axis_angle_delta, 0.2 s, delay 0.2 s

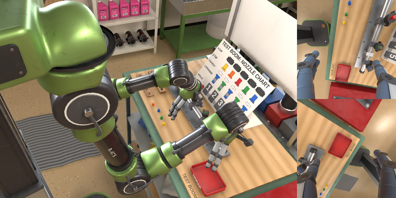R 515 -299 1090, -15 -6 -99, -92 -37 16, 126, tips 0 -75 146, 12 74 147, -12 74 147. L 552 -66 1089, -1 0 -100, 99 -11 -1, 126, tips 0 75 145, 12 -74 147, -12 -74 147. Base. Camera -22 -597 1904, 41 58 -70, 83 -55 3

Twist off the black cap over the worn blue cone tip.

right position: -0.2 -0.1 0.0; thumb: 0.0 0.0 0.0; index: 0.0 0.0 0.0; middle: 0.0 0.0 0.0
left position: -0.1 -0.1 0.1
base: 7.7 -3.4 -3.9
